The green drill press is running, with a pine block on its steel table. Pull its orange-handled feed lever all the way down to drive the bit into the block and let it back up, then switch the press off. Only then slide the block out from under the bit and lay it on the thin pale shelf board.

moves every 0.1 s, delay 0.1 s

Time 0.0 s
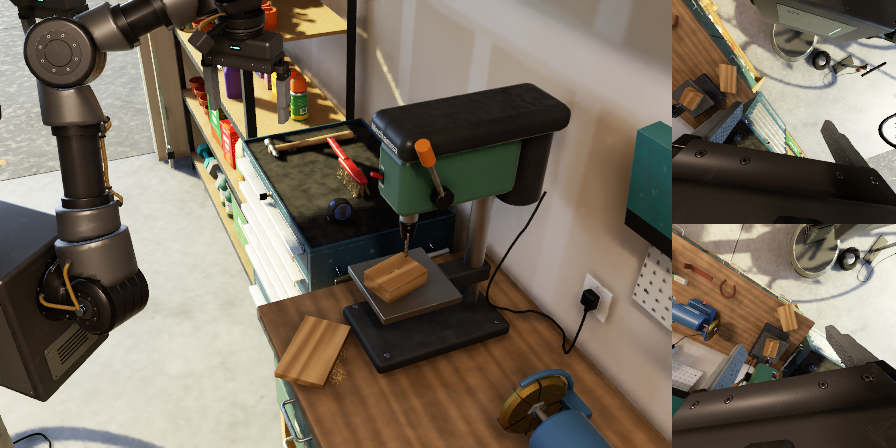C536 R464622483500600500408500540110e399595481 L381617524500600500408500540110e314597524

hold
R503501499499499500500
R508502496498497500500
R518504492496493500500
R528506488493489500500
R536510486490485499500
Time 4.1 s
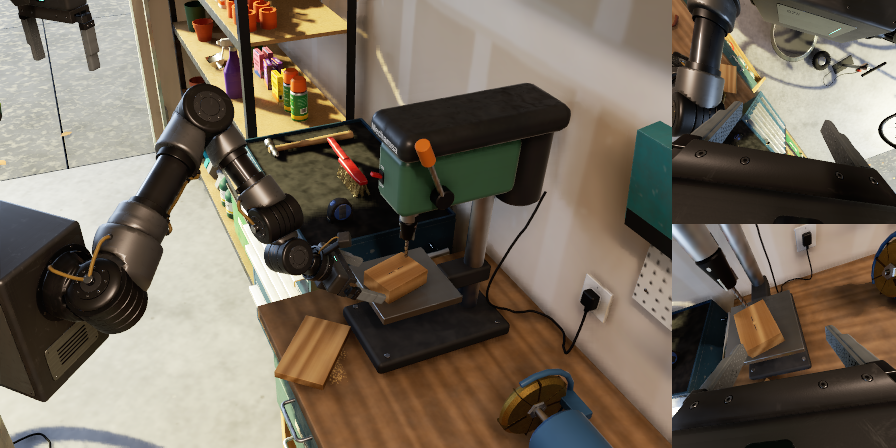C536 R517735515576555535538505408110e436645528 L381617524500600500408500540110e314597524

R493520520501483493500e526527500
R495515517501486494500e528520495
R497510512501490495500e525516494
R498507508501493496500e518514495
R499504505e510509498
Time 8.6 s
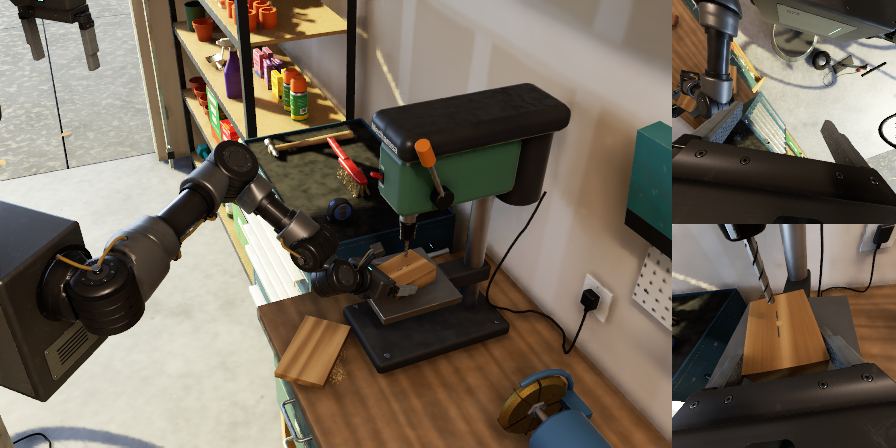C536 R536754540570546555561500421099e444678534 L381617524500600500408500540110e314597524

hold
hold
R496497497
R490492492
R481483485501501500500
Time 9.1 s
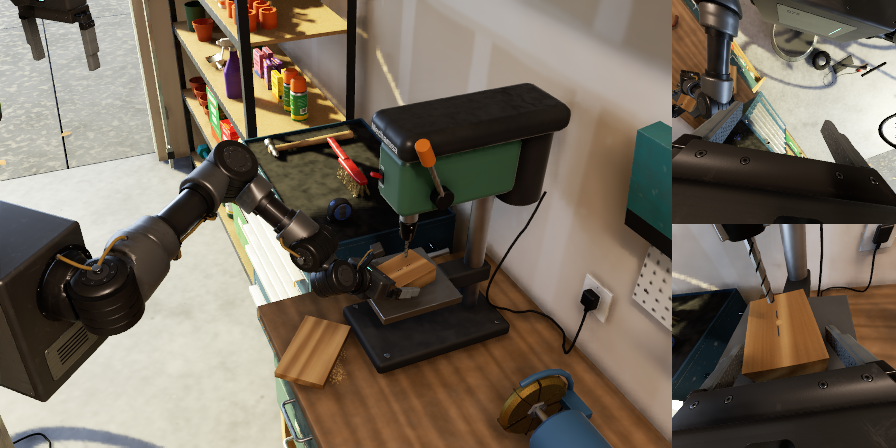C536 R535753539570546555561500421110e444678534 L381617524500600500408500540110e314597524

R473472477501501501500
R472460475503503504460e489475502
R478449480506505507460e499459494
R485442486510507511460
R491441490511507513500
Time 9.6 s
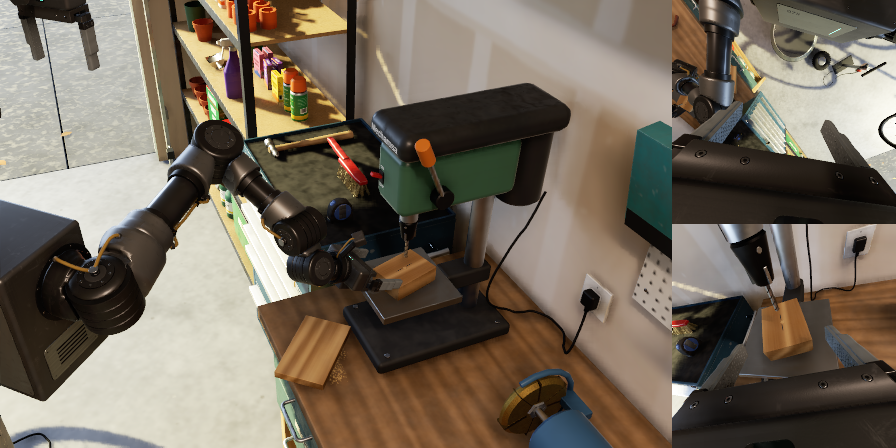C536 R524736530571547553557508418101e439668535 L380617524500600500408500540110e314597524

R495440492512508515462
R496440493511508515500
R495440493511508516500
R494439492510508516500e485442470
R494438490509508517500
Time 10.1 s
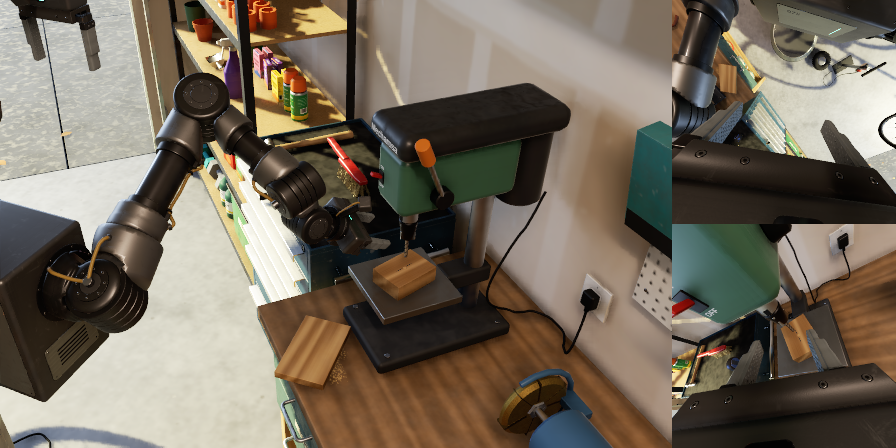C536 R521707525566553553539537416056e438638524 L381617524500600500408500540110e314597524

R495439487508508517500
R496442486507508518500
R497441485507508518500
R498442485506508519500
R498442484505508519500
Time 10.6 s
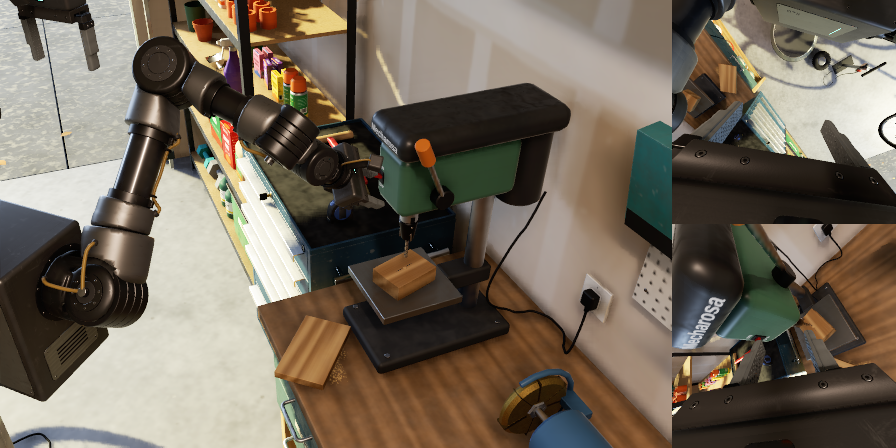C536 R519681520557562553517555418056e429615509 L381617524500600500408500540110e314596524

R499444484504509519500e498472460
R501448484504509519500e504475458
R506452484503510519500e513480457
R512456482501511518500e523484456
R521464481500512517500
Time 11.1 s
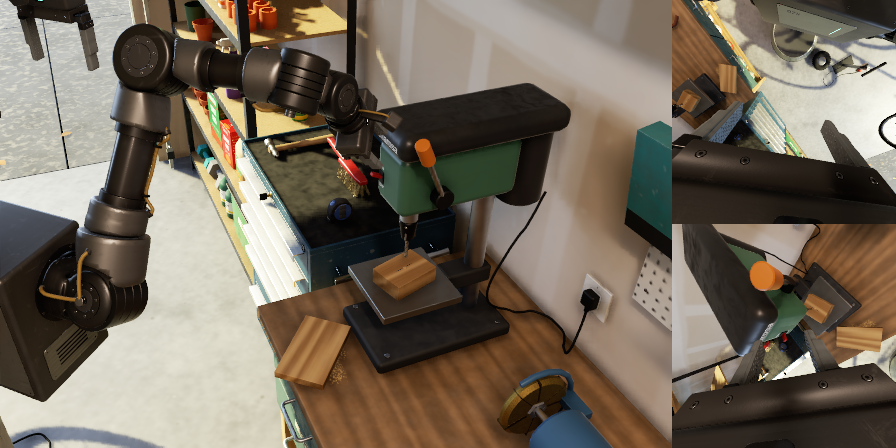C536 R519652511542576550482561423056e429602489 L380617524500600500408500540110e314597524

R530475482499513516500
R534487484499513513500e544504458
R531494488498511509500e537507465
R521497493499508505500
R509498498
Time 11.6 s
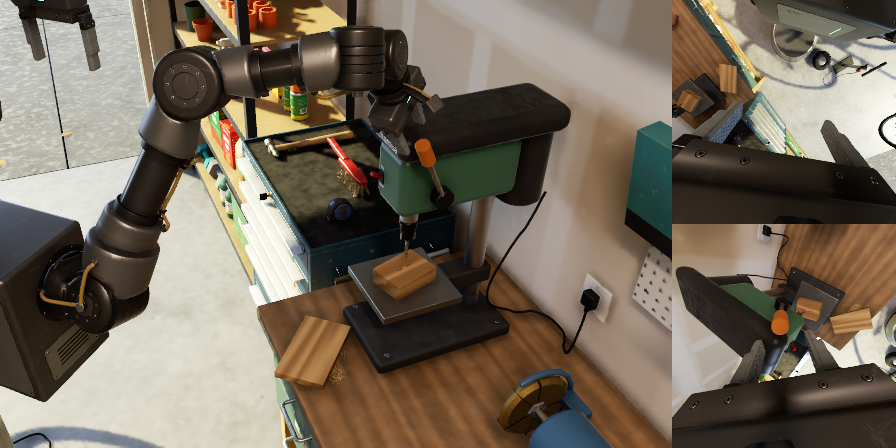C536 R533643503533585541454552428056e447601468 L381617524500600500408500540110e314597524

hold
hold
hold
hold
hold
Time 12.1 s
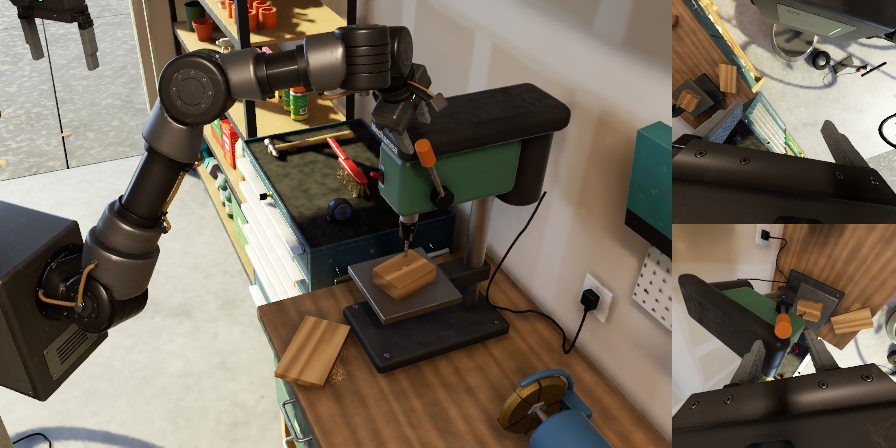C536 R534642503533585540452552429056e450602466 L380617524500600500408500540110e314597524

R502501499
R501501500
hold
hold
hold
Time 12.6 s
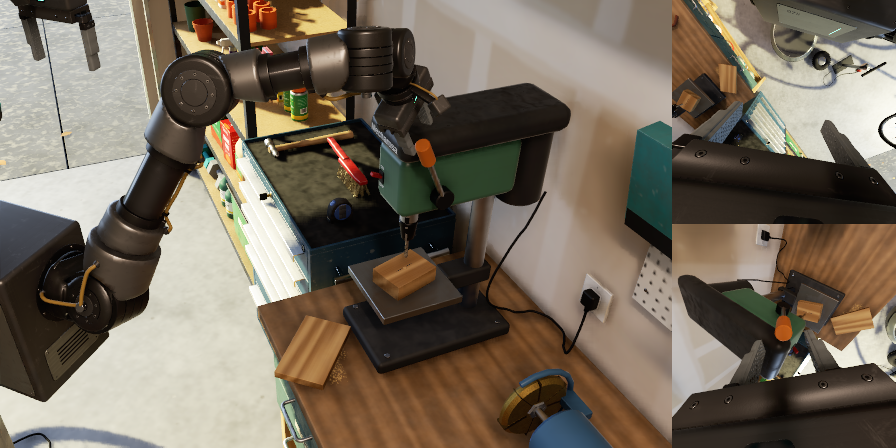C536 R535643503533585540452552429056e450602466 L381617524500600500408500540110e314597524

hold
R503506502
R505513506
R508521510
R509524512
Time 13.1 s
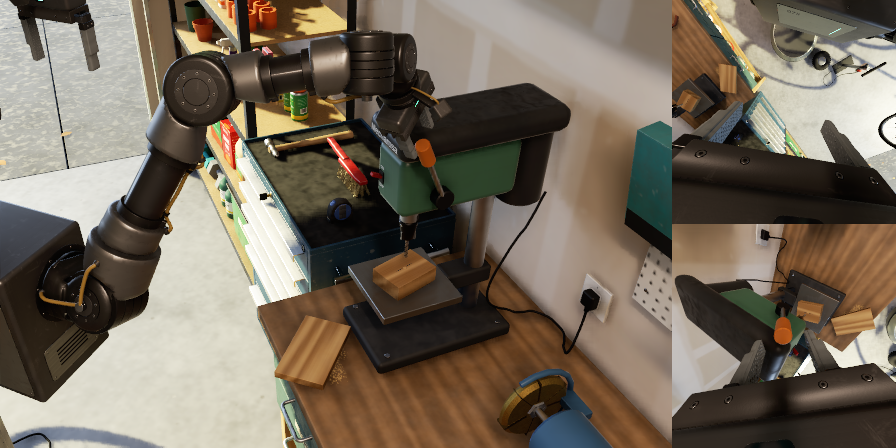C536 R536646504533585540452552429056e451603468 L381617524500600500408500540110e314597524

R510526513
R510525512
R508521509
R505516506
R503508503
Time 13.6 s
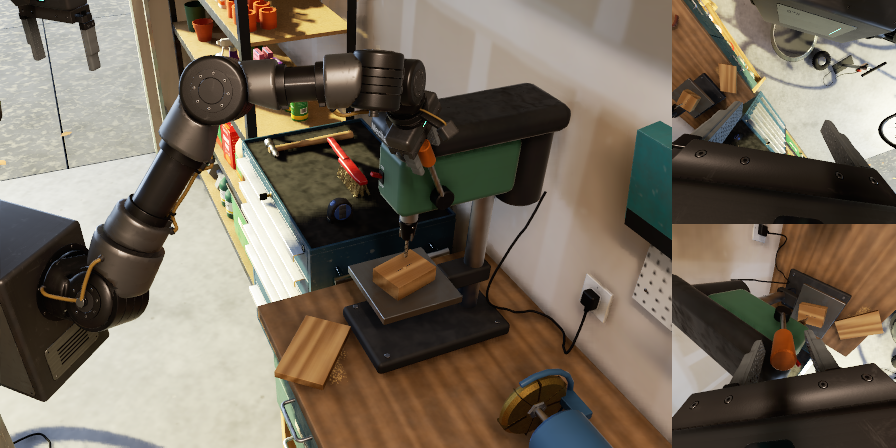C536 R540657510533585540452552429056e454607475 L381617524500600500408500540110e314597524

hold
hold
R499500500500500500460
R499500500500500500460
R500500500500500500460
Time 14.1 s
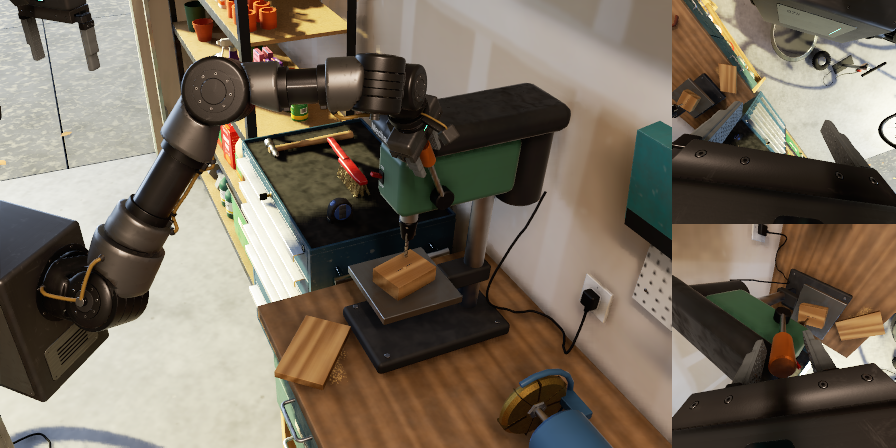C536 R541659510533585540452552429045e455608476 L381617524500600500408500540110e314597524

R500500500500500500462
hold
hold
hold
hold
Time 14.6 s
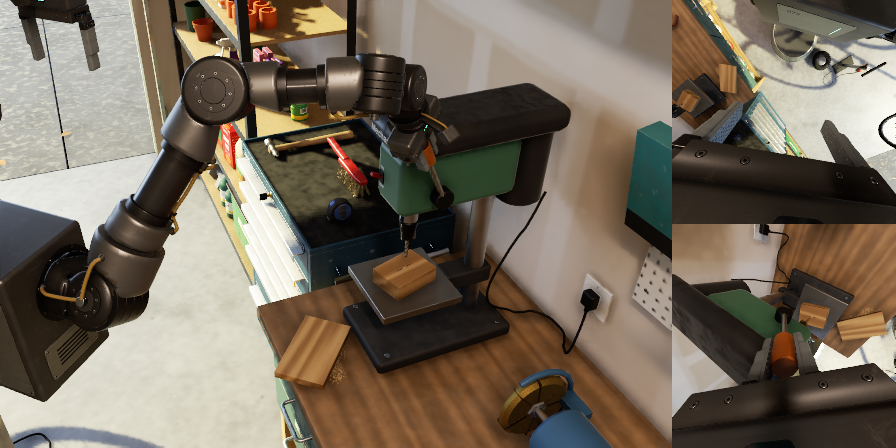C536 R541659511534585541453553430027e455608476 L381617524500600500408500540110e314597524

R495503498501499499500
R491506497504498497500
R486510496507496494500
R482513495510494493500
R479517493512491492500
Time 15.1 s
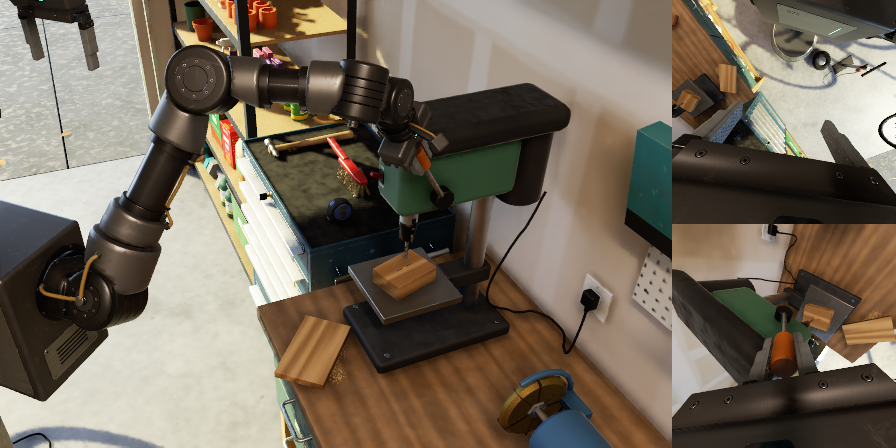C536 R539660510539580544457559431026e449606480 L380617524500600500408500540110e314597524

R477520493513489491500
R477523493513488490500
R477526493513487490500
R480527494512487490500
R482527495510487491500
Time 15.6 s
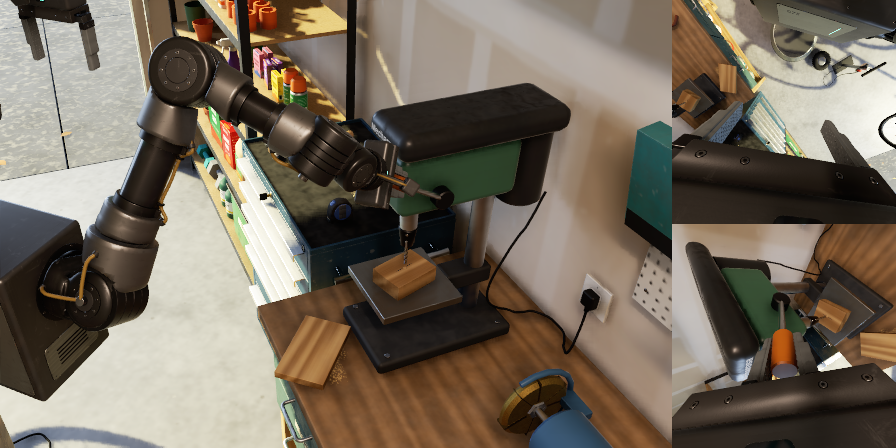C536 R528671507549557566485580442027e443604482 L381617525500600500408500540110e314597524

R487522496507489493500e527503470
R490516497505490496500e523502470
R492512497502492499500e518501473
R493510498502493500500e515502476
R494510498501493501500e513503480
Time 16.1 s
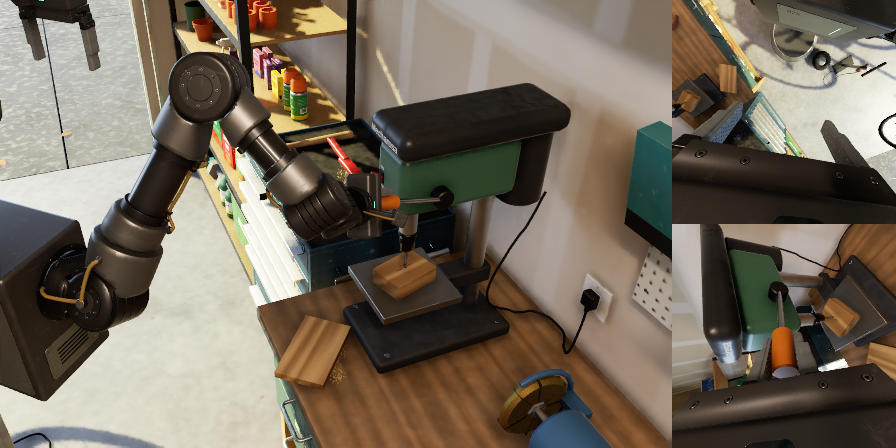C536 R524678506550544575502586449027e452605472 L381617525500600500408500540110e314597524

R494510498e512505486
R494511498500494502500
R494513498500494502500
R493515498500494502500
R493516497500495502500
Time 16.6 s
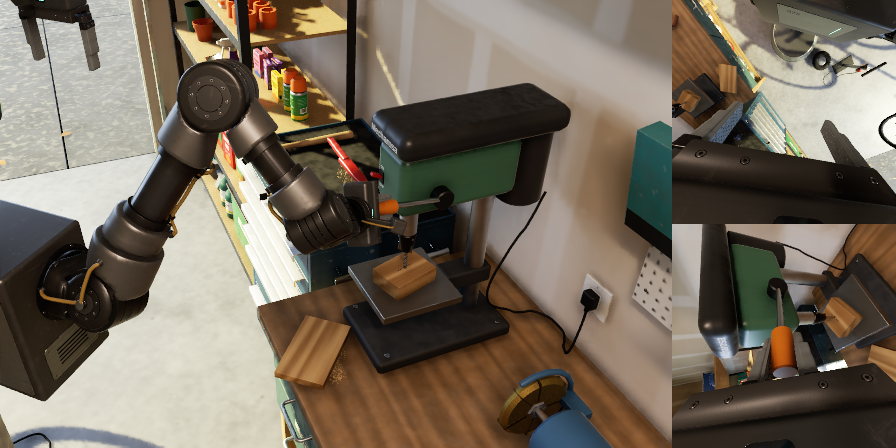C536 R523681506549540578507587451026e456606467 L381617525500600500408500540110e314597524

R493517497499495502500
R493518497499495503500
R492520496498495503500
R492521496498495503500
R493521496498496503500e513508490
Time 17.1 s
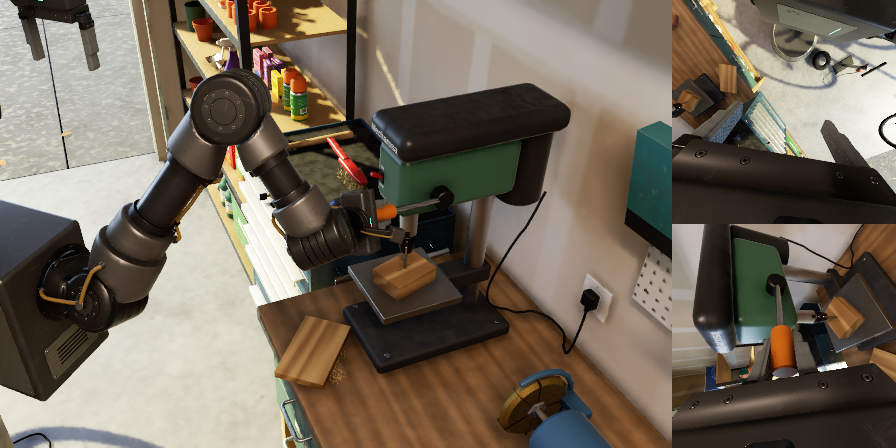C536 R522684506548535581513588454027e461608463 L381617524500600500408500540110e314597524

R494522497498495503500e514508485
R494522497497495502500e513508483
R495523497497495501500e513509483
R496523497497496501500e513510487
R497523497497496501500
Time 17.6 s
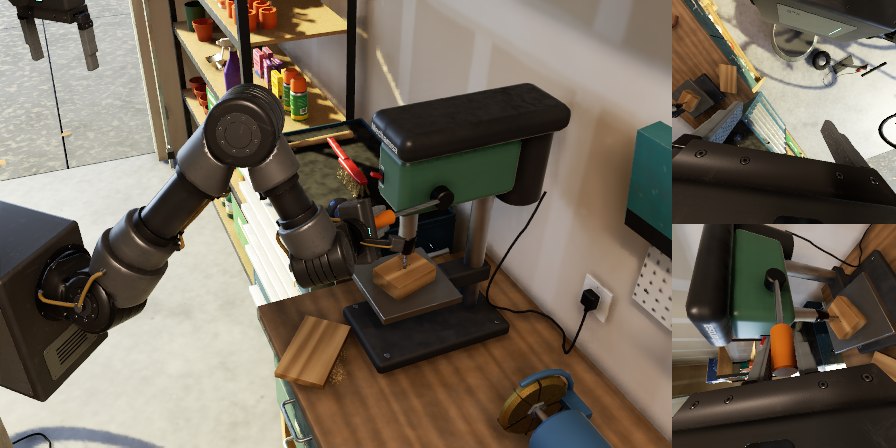C536 R521688506546530584520588458027e467611455 L380617524500600500408500540110e314597524

R497524498497495501500
R498525498497495500500
R498525498497495500500
R499524498498496500500
R499525498498495500500
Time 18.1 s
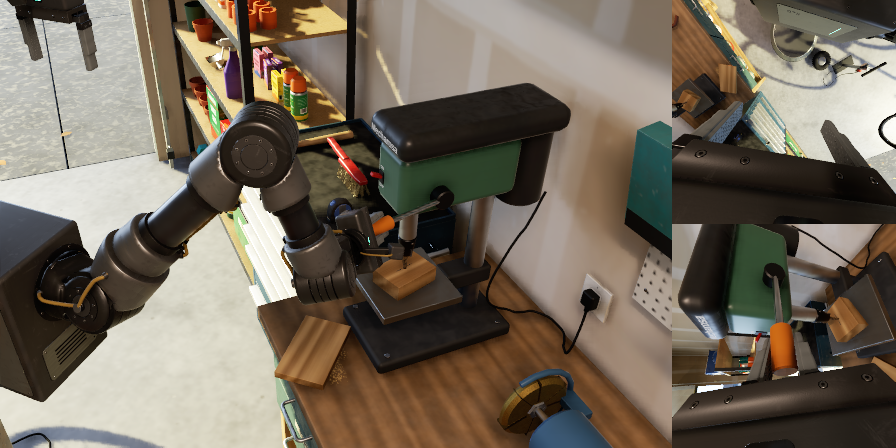C536 R521691506544525586528587460027e472616450 L380617524500600500408500540110e314597524

R500525498497495500500
R500525498497495499500e514516489
R501526498497495499500e514517484
R502526499498495499500e514518482
R503526499498495499500e515519483
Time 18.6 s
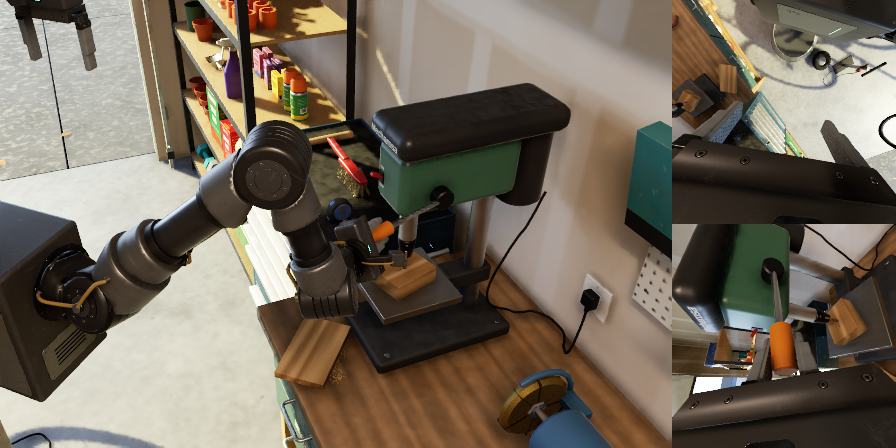C536 R520695506541521588535586463026e477622444 L379617524500600500408500540110e314597524

R504526499498495499500e515520486
R504527499498495498500
R505528500498495498500
R505528500498495498500
R506528500498494498500
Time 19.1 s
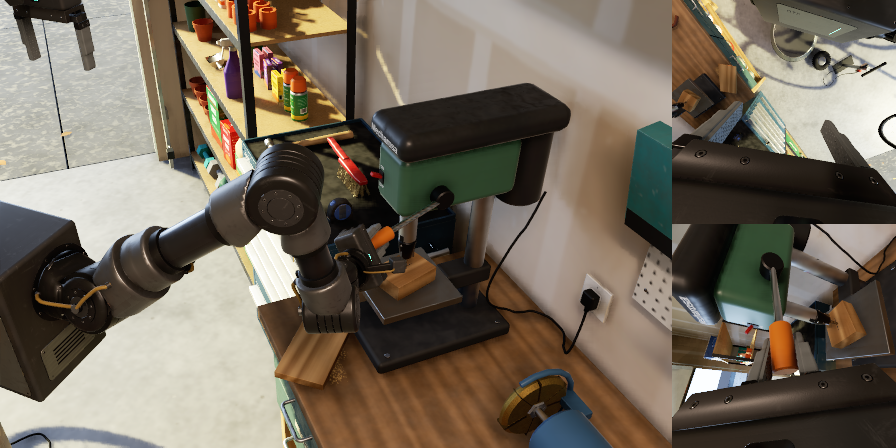C536 R521698506540517590542584465027e482628438 L379617524500600500408500540110e314597524

R506528500498494498500
R507527501498494497500
R508527501498495497500
R509527501498495497500
R510528501498495497500
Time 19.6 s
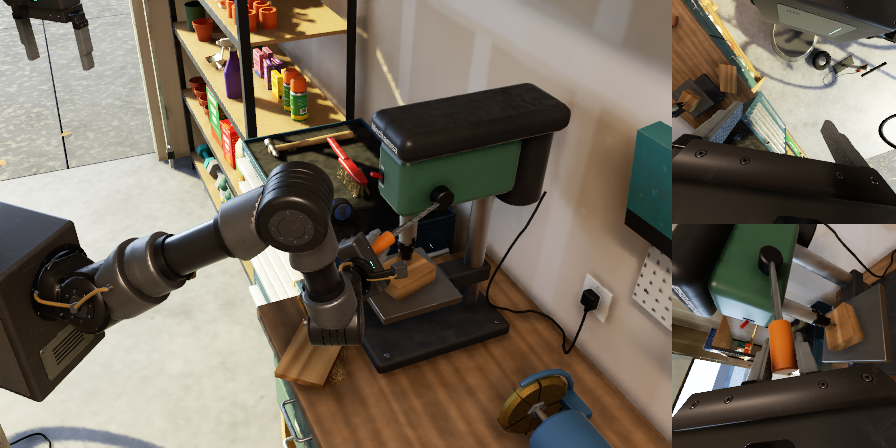C536 R521702507537514592550581468027e486634436 L378617524501600500408501540110e314597524

R510528501498494497500
R511528501498494497500
R512528501498494496500
R513528501498495496500
R513528501498495496500
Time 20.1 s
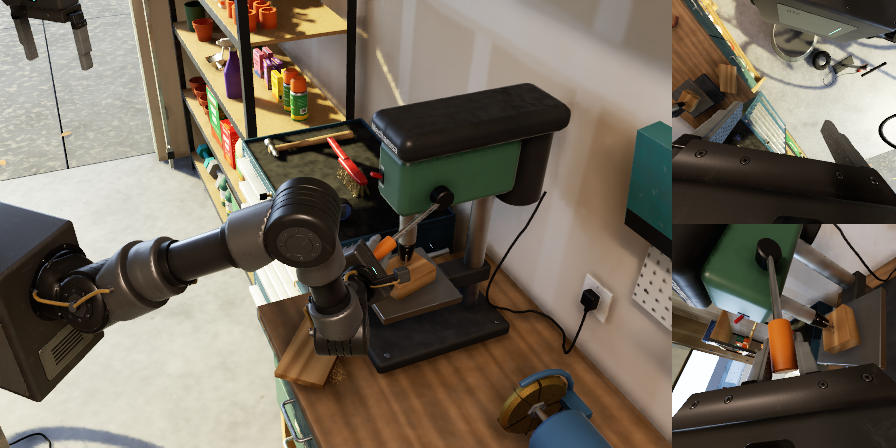C536 R521706508534512593556577470027e489640435 L378617524501600500408501540110e314597524

R514528502499495497500
R514529501499496498500
R514529501
R513527500
hold
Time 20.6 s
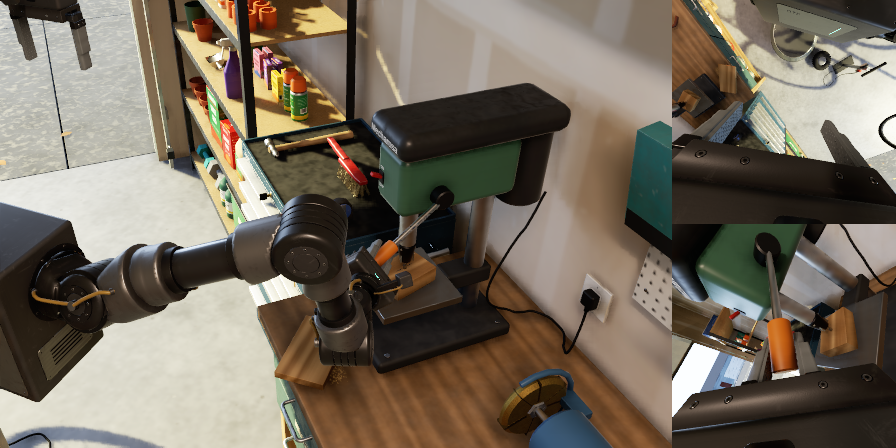C536 R523709508532508594561574473027e491646433 L377617524501600500408501540110e314597524

hold
hold
R512524500
hold
hold
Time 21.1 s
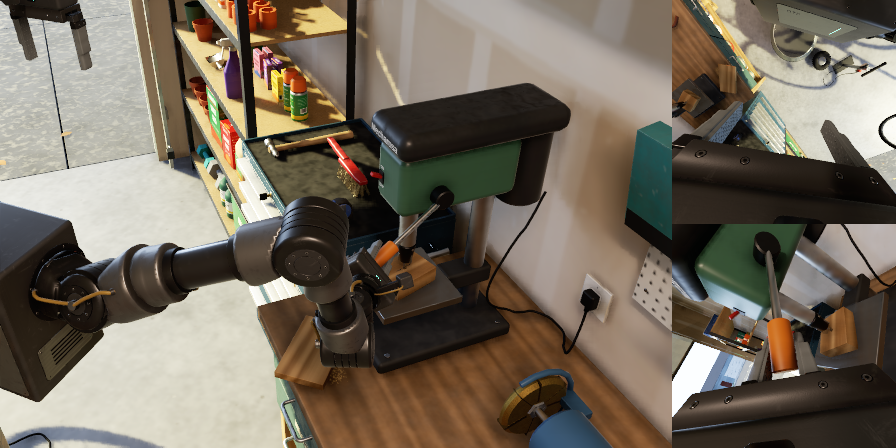C536 R523709508532508595562574473027e492647433 L378617524501600500408501540110e314597524

R508512498
R504501496496499503500
R500488494496502508500
R497476493496506513500
R497467493496510517500
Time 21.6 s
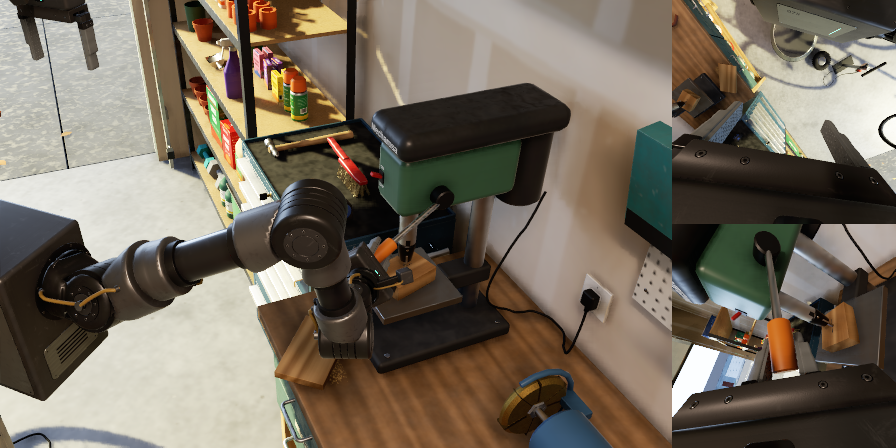C536 R521706508531514594555578470027e489641435 L381617525500600500408500539110e314597524

R499466494497512517500
R503468494497513516500e461453520
R505469496496513515500e456454525
R508469497495514515500e452459535
R510470497494514515500e452467550
